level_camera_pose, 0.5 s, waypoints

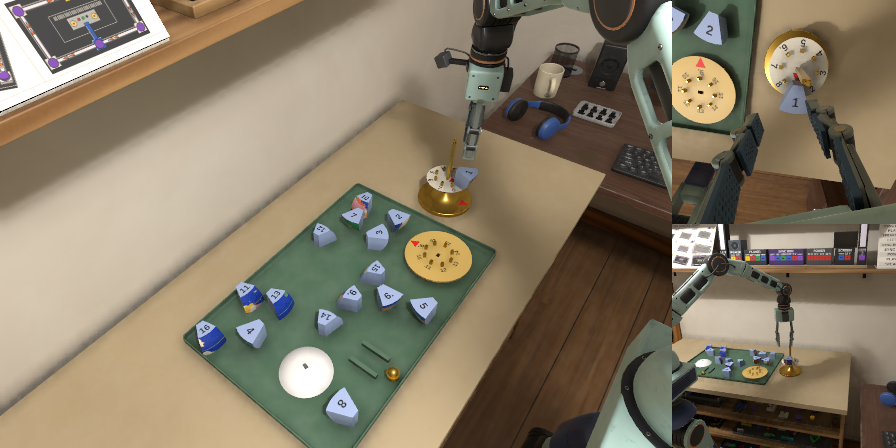R 264 592 811, 1 100 0, 23 0 97, 54. Base. Camera 791, -2 72 70, 100 3 0
R566648453501600500523500597054 B500500500

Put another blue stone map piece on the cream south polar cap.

R537650437500600500521500598058
